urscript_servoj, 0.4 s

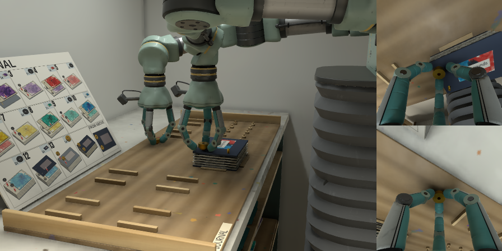R joints 86 7 -106 47 -108 90 -78, 638 -85 25, 0 0 -100, 1 -100 0, 20, tips 0 -19 147, 15 9 147, -15 9 147. L joints 94 21 -106 105 -116 88 -28, 457 56 64, 0 -1 -100, 7 -100 1, 31, tips 0 24 147, 20 -12 146, -20 -11 146. Torso joints 335. Base. Camera 201 937 325, 31 -92 -23, -95 -32 0
servoj([1.5087, 0.1265, -1.8436, 0.8250, -1.8926, 1.5725, -1.3582]) # right
rq_move(220) # right
set_thumb([0.000, -0.019, 0.147]) # right
set_index([0.015, 0.009, 0.147]) # right
set_middle([-0.015, 0.009, 0.147]) # right
servoj([1.6461, 0.3632, -1.8587, 1.8275, -2.0209, 1.5416, -0.4951]) # left
rq_move(200) # left
set_thumb([0.000, 0.024, 0.147]) # left
set_index([0.020, -0.012, 0.146]) # left
set_middle([-0.020, -0.011, 0.146]) # left
set_torso([0.335])
set_base([0.000, 0.000, 0.0000])

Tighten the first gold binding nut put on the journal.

servoj([1.5072, 0.1261, -1.8436, 0.8238, -1.8928, 1.5713, -1.3584]) # right
rq_move(246) # right
set_thumb([0.000, -0.014, 0.145]) # right
set_index([0.007, 0.005, 0.143]) # right
set_middle([-0.007, 0.005, 0.143]) # right
servoj([1.5509, 0.3791, -1.7310, 1.8276, -2.1536, 1.6994, 0.4127]) # left
set_thumb([0.000, 0.023, 0.147]) # left
set_torso([0.336])
